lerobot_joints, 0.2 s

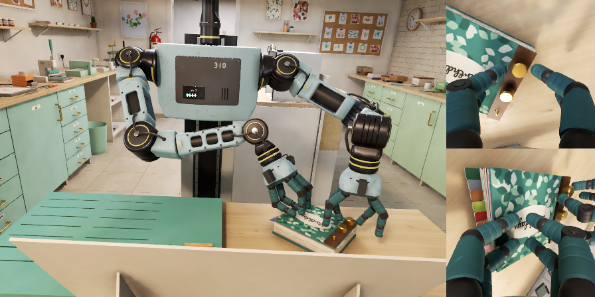R joints 44 -10 -76 87 21 -70 33, 395 248 53, 39 51 -77, 47 61 64, 7, tips 19 -9 129, 19 14 131, -19 14 131, -19 -9 129. L joints 33 61 -32 103 -113 99 99, 453 356 57, 0 0 -100, 31 95 0, 28, tips 19 20 131, 19 -24 131, -19 -56 131, -19 56 131. Torso joints 685. Base. Camera 1062 40 441, -94 2 -33, 0 100 4
{"right_j1.pos": 44.3, "right_j2.pos": -10.0, "right_j3.pos": -76.1, "right_j4.pos": 86.8, "right_j5.pos": 20.7, "right_j6.pos": -70.4, "right_j7.pos": 33.4, "right_grip.pos": 6, "right_thumb_x.pos": 18.6, "right_thumb_y.pos": -8.8, "right_thumb_z.pos": 129.0, "right_index_x.pos": 18.6, "right_index_y.pos": 14.1, "right_index_z.pos": 130.6, "right_middle_x.pos": -18.6, "right_middle_y.pos": 14.3, "right_middle_z.pos": 130.8, "right_ring_x.pos": -18.6, "right_ring_y.pos": -9.1, "right_ring_z.pos": 128.6, "left_j1.pos": 32.7, "left_j2.pos": 60.7, "left_j3.pos": -32.2, "left_j4.pos": 102.7, "left_j5.pos": -113.2, "left_j6.pos": 98.7, "left_j7.pos": 99.0, "left_grip.pos": 25, "left_thumb_x.pos": 19.0, "left_thumb_y.pos": 20.0, "left_thumb_z.pos": 131.1, "left_index_x.pos": 18.6, "left_index_y.pos": -24.2, "left_index_z.pos": 131.2, "left_middle_x.pos": -18.6, "left_middle_y.pos": -56.0, "left_middle_z.pos": 130.7, "left_ring_x.pos": -18.6, "left_ring_y.pos": 56.1, "left_ring_z.pos": 131.0, "t1.pos": 685.1, "forward.pos": 0.0, "left.pos": 0.0, "turn_left.pos": 0.0}

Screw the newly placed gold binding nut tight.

{"right_j1.pos": 44.1, "right_j2.pos": -10.0, "right_j3.pos": -76.4, "right_j4.pos": 86.2, "right_j5.pos": 20.4, "right_j6.pos": -70.0, "right_j7.pos": 33.4, "right_grip.pos": 11, "right_thumb_x.pos": 18.6, "right_thumb_y.pos": -14.6, "right_thumb_z.pos": 131.3, "right_index_x.pos": 18.6, "right_index_y.pos": 13.6, "right_index_z.pos": 130.7, "right_middle_x.pos": -18.6, "right_middle_y.pos": 14.4, "right_middle_z.pos": 130.8, "right_ring_x.pos": -18.6, "right_ring_y.pos": -13.6, "right_ring_z.pos": 130.4, "left_j1.pos": 32.7, "left_j2.pos": 60.7, "left_j3.pos": -32.1, "left_j4.pos": 102.5, "left_j5.pos": -113.4, "left_j6.pos": 98.8, "left_j7.pos": 99.6, "left_grip.pos": 25, "left_thumb_x.pos": 18.9, "left_thumb_y.pos": 20.7, "left_thumb_z.pos": 130.7, "left_index_x.pos": 18.6, "left_index_y.pos": -24.3, "left_index_z.pos": 131.2, "left_middle_x.pos": -18.6, "left_middle_y.pos": -56.5, "left_middle_z.pos": 130.6, "left_ring_x.pos": -18.6, "left_ring_y.pos": 56.3, "left_ring_z.pos": 130.9, "t1.pos": 684.8, "forward.pos": 0.1, "left.pos": 0.1, "turn_left.pos": 0.0}
